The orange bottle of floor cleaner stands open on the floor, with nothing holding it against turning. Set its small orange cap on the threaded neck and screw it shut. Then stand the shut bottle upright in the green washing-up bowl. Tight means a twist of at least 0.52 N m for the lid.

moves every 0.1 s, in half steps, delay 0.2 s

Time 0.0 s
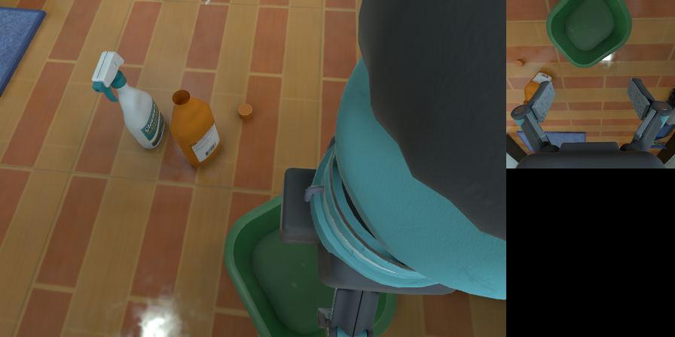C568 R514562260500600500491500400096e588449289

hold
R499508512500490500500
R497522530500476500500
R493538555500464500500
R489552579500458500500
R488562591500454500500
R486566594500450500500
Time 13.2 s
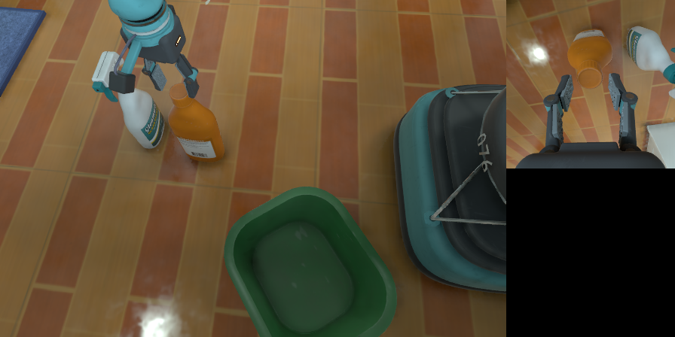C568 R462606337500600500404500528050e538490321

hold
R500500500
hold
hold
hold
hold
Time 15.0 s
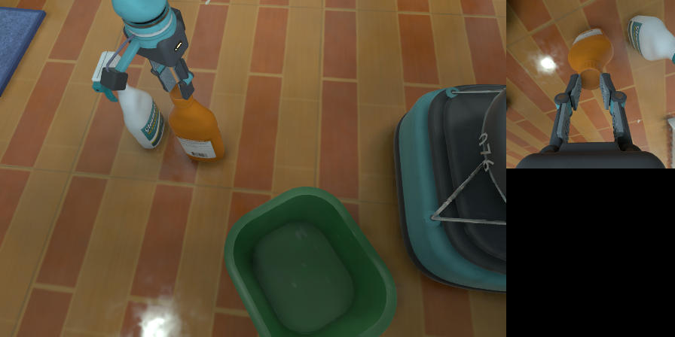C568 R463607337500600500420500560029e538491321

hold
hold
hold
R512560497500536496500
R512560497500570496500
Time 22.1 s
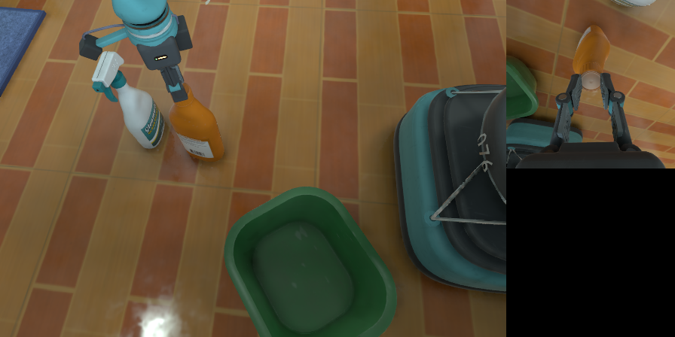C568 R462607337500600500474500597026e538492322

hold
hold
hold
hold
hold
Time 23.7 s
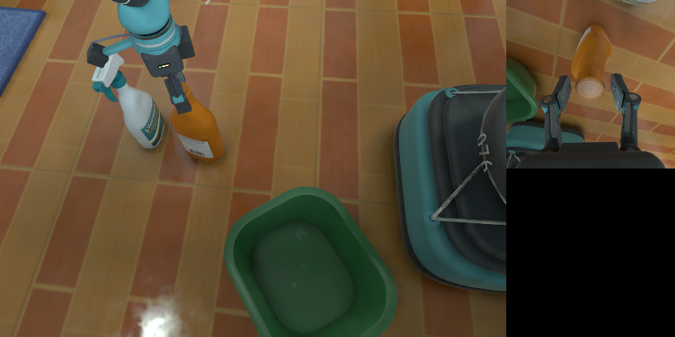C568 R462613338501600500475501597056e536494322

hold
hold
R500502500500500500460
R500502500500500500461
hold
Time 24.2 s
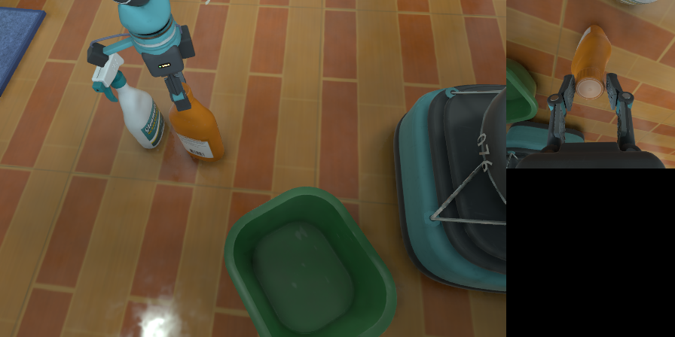C568 R462612338500600500475501597039e536494322

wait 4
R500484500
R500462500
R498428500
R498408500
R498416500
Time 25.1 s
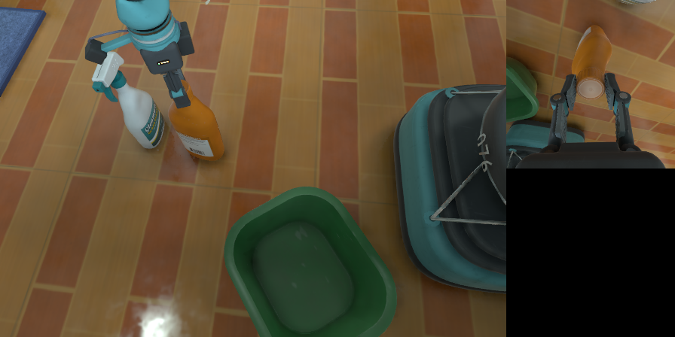C568 R462605338500600500475500597040e539490322

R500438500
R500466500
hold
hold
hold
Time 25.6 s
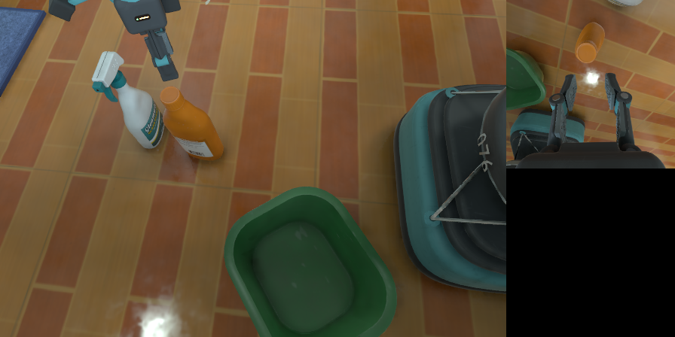C568 R462591338500600500475500597040e543483321

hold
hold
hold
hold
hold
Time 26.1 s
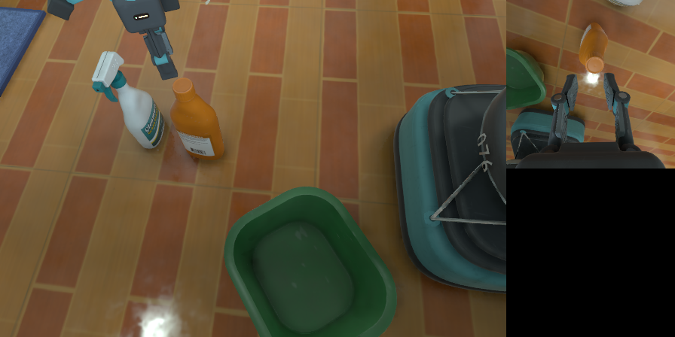C568 R462591338500600500475501597022e543483321

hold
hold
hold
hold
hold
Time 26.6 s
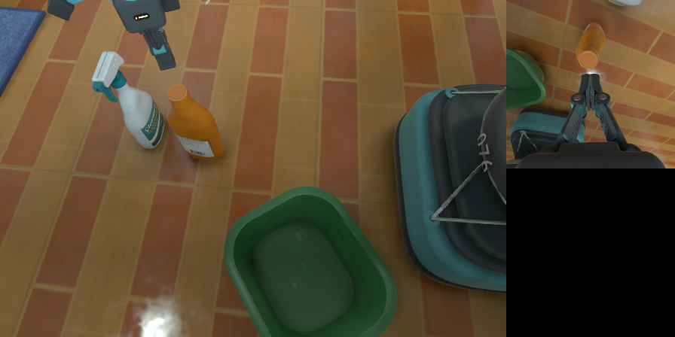C568 R462591338500600500475501597000e543484321

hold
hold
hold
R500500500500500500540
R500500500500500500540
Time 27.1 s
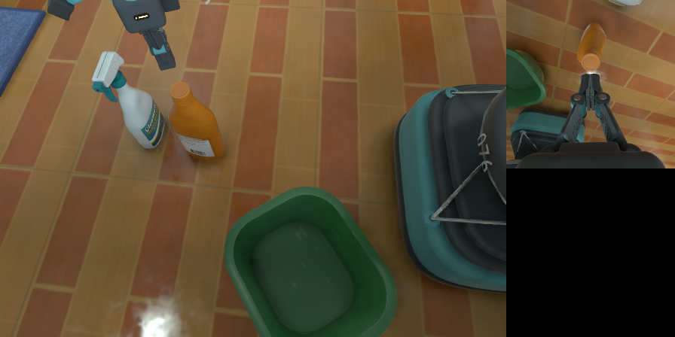C568 R462591338500600500475501597000e543484321

R500500500500500500540
R500500500500500500540
R500500500500500500540
R500500500500500500527
hold
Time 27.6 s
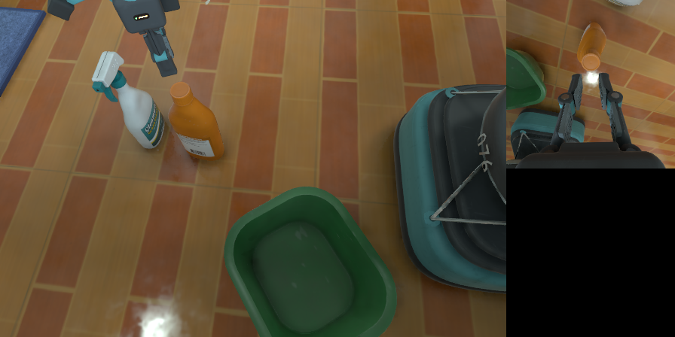C568 R462591338500600500475501597043e543484321

hold
R500506500
R500530500
R502556500
R502574500
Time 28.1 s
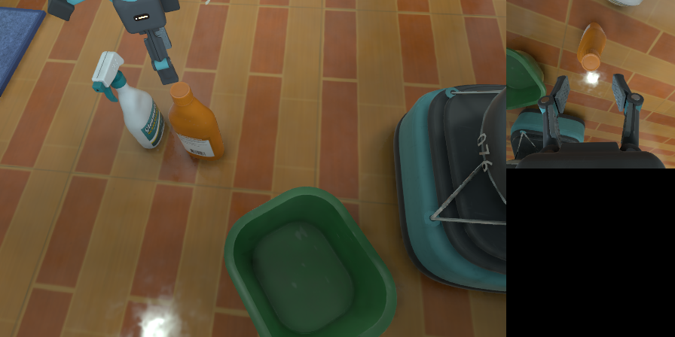C568 R462594338500600500475501597060e542485321

R502576500
R502564500
R502544500
R500526500
R500516500
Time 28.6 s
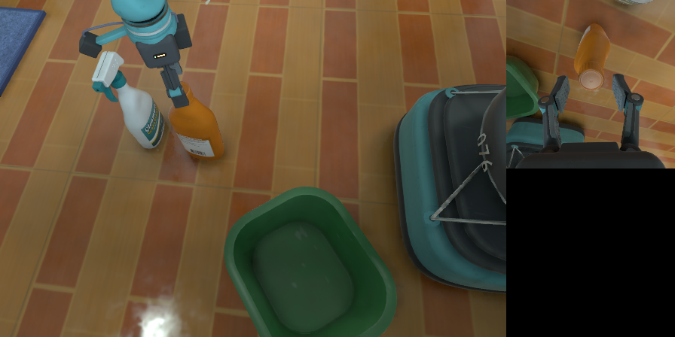C568 R462610338501600499475501597060e537493322

hold
hold
R500498502500500500460
R500500500500500500460
R500500500500500500460
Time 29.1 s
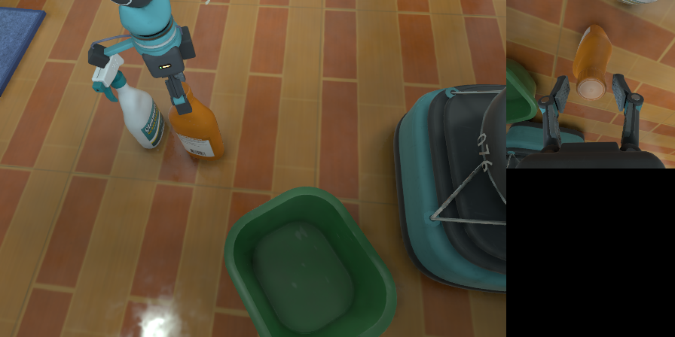C568 R462613338500600500475501597060e536495322

hold
hold
R500498500500500500460
R500500500500500500490
R500500500500500500490
R500500500500500500490
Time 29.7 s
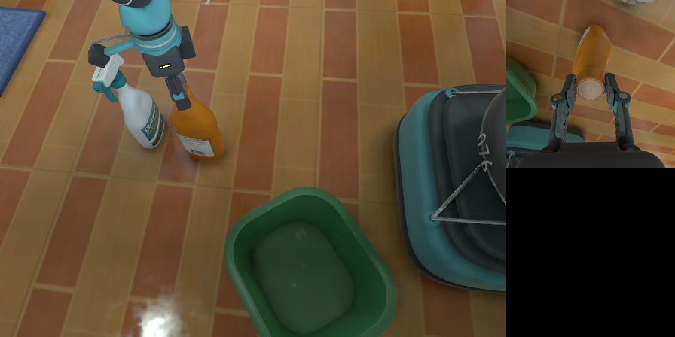C568 R462613338500600500475501597038e536495322

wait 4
R500482500
R502462500
R498432500
R498412500
R500412500
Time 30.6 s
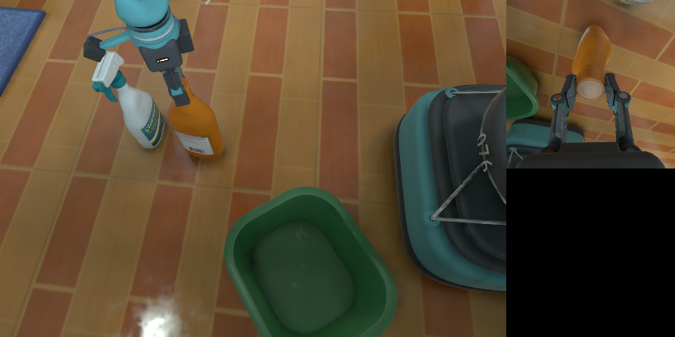C568 R462604338500600500475501597038e538491322

R502430500
R502462500
hold
hold
hold
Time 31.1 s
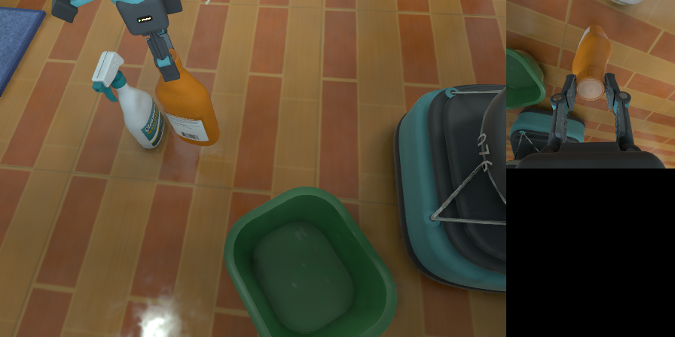C568 R463592338501600499475501597038e543483321

hold
R513486485500496502500
R527476465500492502500
R541464444500488500500
R552462429500484498500
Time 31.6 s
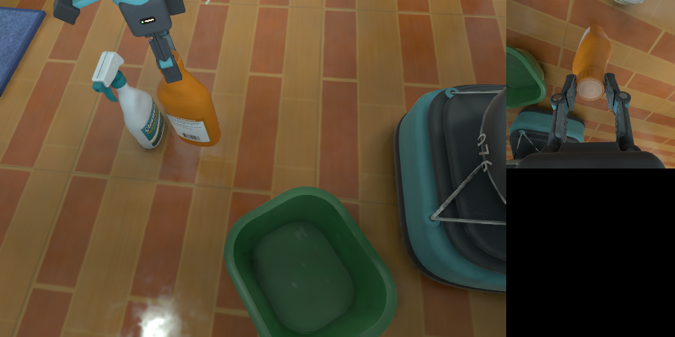C568 R465590334499600500472500596038e546480319

R557458423500482498500
R559462422500482498500
R559464420500482500500
R561468418500482500500
R561472416498484498500
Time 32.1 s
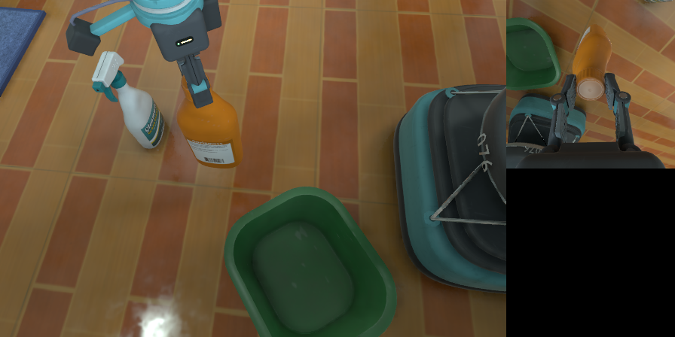C568 R481581314500600500457499590038e558465308

R561476416498484498500
R561482416500482498500
R563486418500482500500
R563492420498482498500
R563496418498482498500
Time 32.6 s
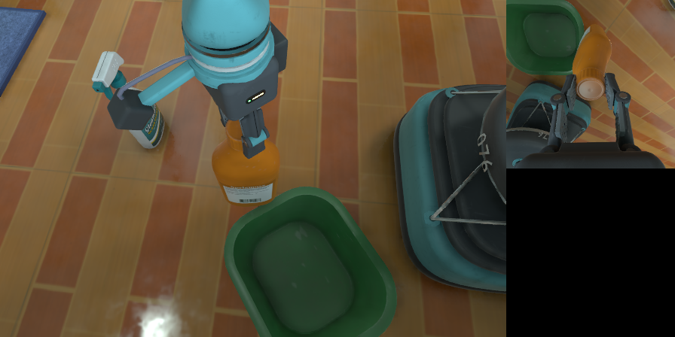C568 R497576292500600501443499582038e571456298

R563506418500482498500
R563516420500482500500
R556534425498482500500
R550552429498484500500
R539570442500488498500
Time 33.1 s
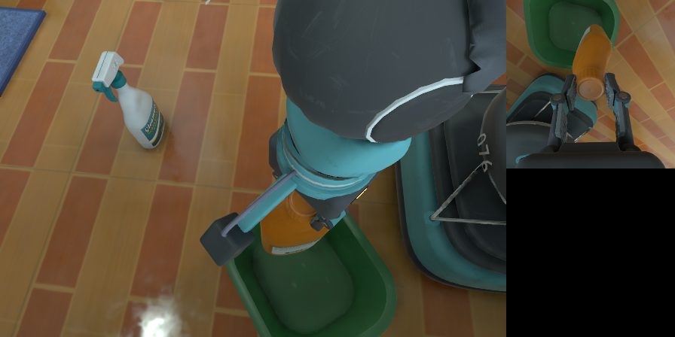C568 R514580271500600500430499572038e579453290

R529582459500492498500
R516584478
R507576491
R502564498
R500552502
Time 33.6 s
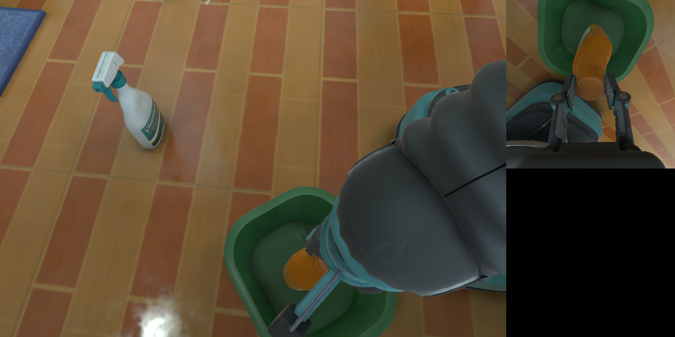C568 R521601261501600500426500567038e568461280

R500536502
R500524500
R498514500
R498508500
hold
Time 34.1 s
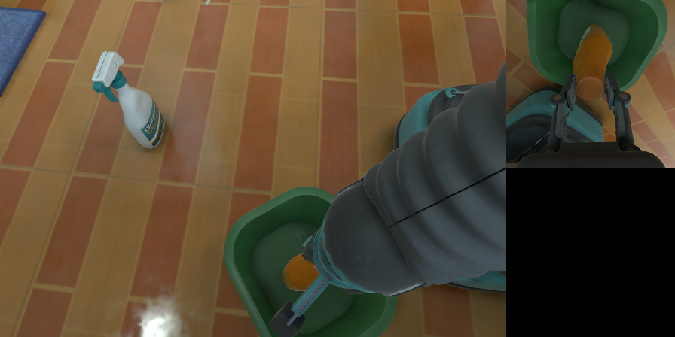C568 R521612261501600500426500567038e561467277

hold
R502502500500500502522
hold
R500502500
hold
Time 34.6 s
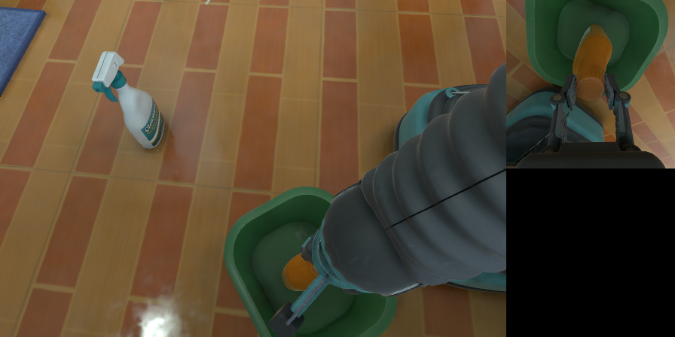C568 R521612261500600500426500567038e561467277

hold
hold
R500486500500500500536
R500460500
R502432502
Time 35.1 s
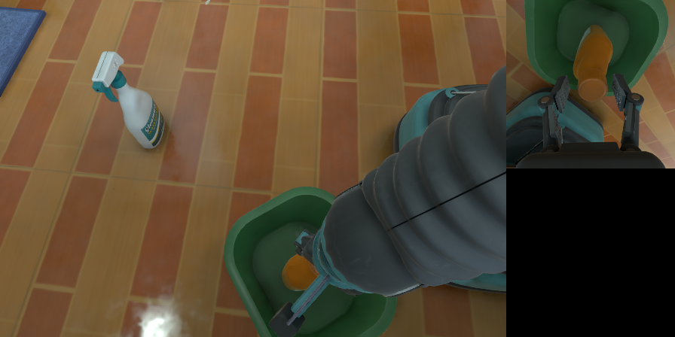C568 R521610261500600500426500567075e561467277

R508410505
R523402512
R542406518
R550422520
R544440516
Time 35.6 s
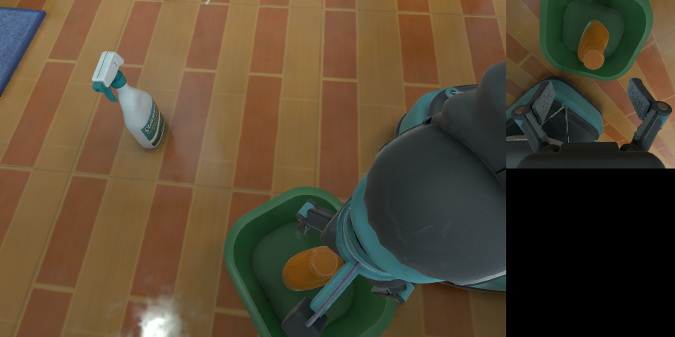C568 R526589264499600500426499567096e580453285

R529462511
hold
R502498502
hold
hold
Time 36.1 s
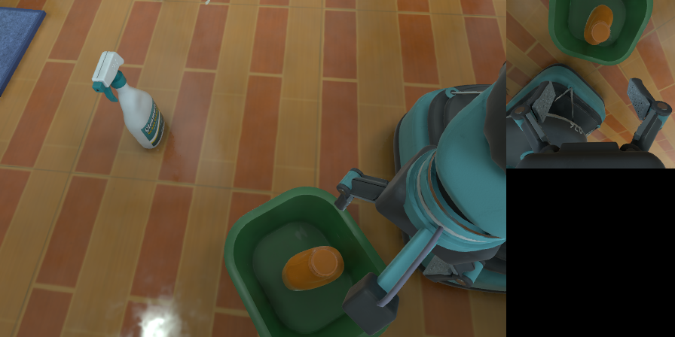C568 R532580266500600500426500567096e590448289

hold
hold
hold
hold
hold
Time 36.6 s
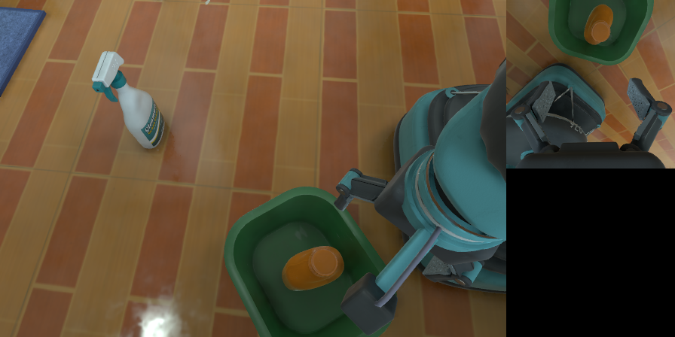C568 R532580266500600500426500567096e590448289

hold
hold
hold
hold
hold
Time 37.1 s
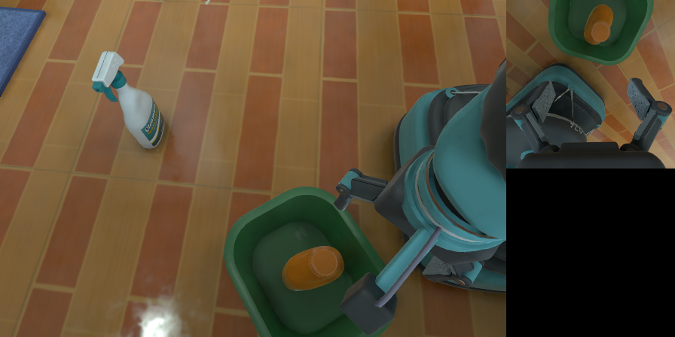C568 R532580266500600500426500567096e590448289

done
